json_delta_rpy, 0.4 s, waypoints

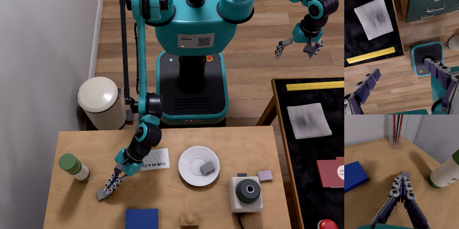R 831 -345 33, 53 -59 -60, -74 -67 0, 0. L 358 355 119, 0 0 -100, 0 -100 0, 116. Camera 1032 -101 1040, -43 -2 -90, 2 100 -3

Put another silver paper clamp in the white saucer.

{"right": {"position": {"x": -0.1, "y": -0.2, "z": 20.0}, "rotation": {"roll": 8.9, "pitch": 6.6, "yaw": -9.8}, "grip": 0.46}, "left": {"position": {"x": 0.1, "y": 0.4, "z": 0.0}, "rotation": {"roll": 0.0, "pitch": -0.1, "yaw": 0.0}}}
